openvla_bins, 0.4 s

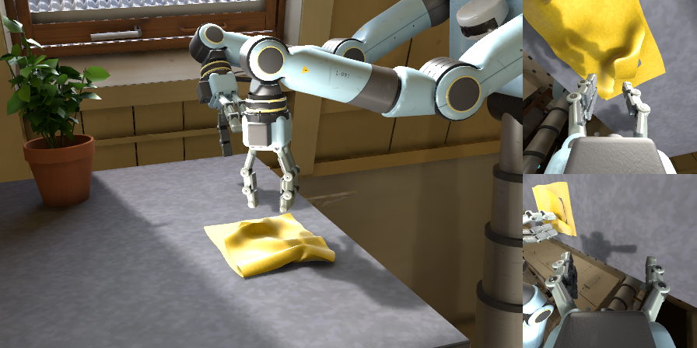R -50 -59 1243, 26 92 -28, -28 35 89, 104. L 14 46 1014, 4 96 26, -95 -5 32, 44. Camera 380, -5 -96 -28

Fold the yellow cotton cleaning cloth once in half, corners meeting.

128 128 128 128 128 128 255 124 127 127 127 104 120 107
